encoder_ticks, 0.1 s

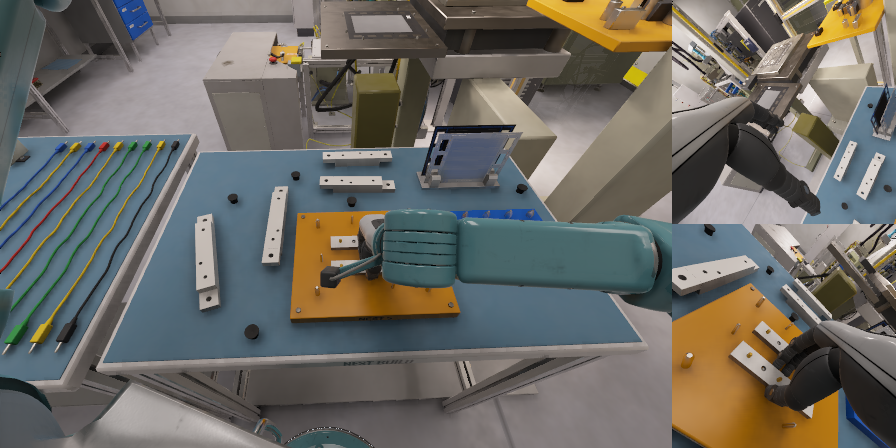R joints 89 13 -93 118 41 -87 86, 424 48 35, 0 1 -100, 94 34 0, 22, tips 15 27 124, 23 64 126, 6 64 125. L joints 128 15 -47 44 58 -106 15, 602 195 480, 4 -4 -100, -99 14 -4, 96, tips 15 12 123, 21 -106 124, 4 -106 125. Torso joints 254. Base. Head 18 50. Camera 163 24 445, 61 20 -76, 31 -95 0
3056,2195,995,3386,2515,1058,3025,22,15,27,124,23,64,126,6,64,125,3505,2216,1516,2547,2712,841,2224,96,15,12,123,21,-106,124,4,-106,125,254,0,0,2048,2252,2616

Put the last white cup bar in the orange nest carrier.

3054,2194,994,3383,2514,1060,3024,7,15,34,123,23,59,125,6,62,124,3419,2325,1516,2654,2775,886,2173,96,15,12,123,21,-106,124,4,-106,125,255,0,0,2048,2252,2616
